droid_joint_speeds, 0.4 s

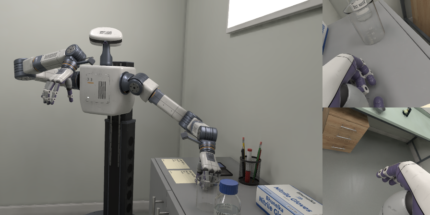R joints 98 3 -77 95 -118 102 -95, 511 100 288, 0 0 -100, 100 0 0, 96, tips 15 -12 123, 21 106 124, 4 106 125, -13 107 122, -28 104 102. L joints -21 54 35 81 62 -50 12, 422 688 -3, 21 -17 -96, -79 -61 -6, 10, tips 18 -29 106, 17 -66 108, 6 -43 74, -10 -40 66, -21 -40 60. Torso joints 656. Camera 1452 974 419, -91 -40 -12, -41 91 4

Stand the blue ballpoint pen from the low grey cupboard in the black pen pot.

[0.00, 0.00, 0.00, 0.00, 0.00, 0.00, 0.00, 0.00, 0.000, 0.000, 0.000, 0.000, 0.000, 0.000, 0.000, 0.000, 0.000, 0.000, 0.000, 0.000, 0.000, 0.000, 0.000, -0.05, -0.01, 0.07, 0.00, 0.04, -0.01, -0.04, 0.85, 0.000, 0.003, -0.002, 0.000, 0.000, 0.000, 0.000, 0.000, 0.000, 0.000, 0.000, 0.000, -0.001, 0.003, 0.001, 0.000]
